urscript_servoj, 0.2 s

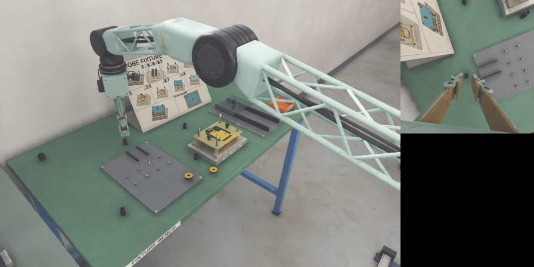R joints -3 73 31 0 77 -58, 1127 52 81, -1 0 -100, -87 49 1, 29. Torso joints 155. Base. Camera 277 534 710, 55 -60 -57, -73 -68 1
servoj([-0.0472, 1.2673, 0.5369, -0.0012, 1.3468, -1.0141])
rq_move(213)
set_torso([0.155])
set_base([0.000, 0.000, 0.0000])

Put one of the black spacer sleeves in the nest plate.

servoj([-0.0474, 1.2741, 0.5436, 0.0069, 1.3214, -1.0172])
set_base([0.000, 0.000, -0.0001])
